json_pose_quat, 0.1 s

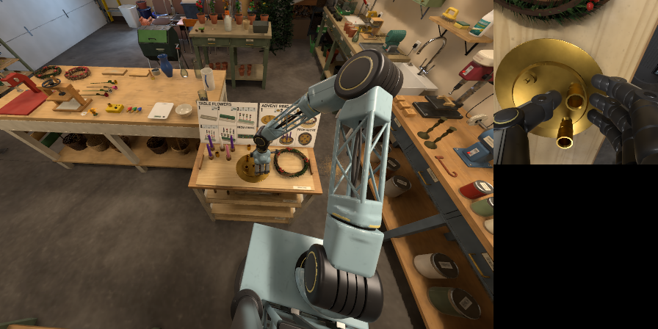R 592 274 83, 0 0 -100, -94 -35 0, 40, tips 0 -33 176, 30 30 178, 0 31 178, -30 30 178. Camera 9 220 964, 55 13 -83, 23 -97 0
{"arm": {"position": [0.592, 0.274, 0.083], "rotation": [0.001, 0.822, -0.570, -0.001], "gripper": 0.040, "thumb": [0.000, -0.033, 0.176], "index": [0.030, 0.030, 0.178], "middle": [0.000, 0.031, 0.178], "ring": [-0.030, 0.030, 0.178]}}

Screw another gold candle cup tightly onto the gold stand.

{"arm": {"rotation": [0.001, 0.821, -0.571, -0.001], "gripper": 0.035, "thumb": [0.000, -0.029, 0.176], "index": [0.030, 0.027, 0.178], "middle": [0.000, 0.027, 0.178], "ring": [-0.030, 0.026, 0.178]}}
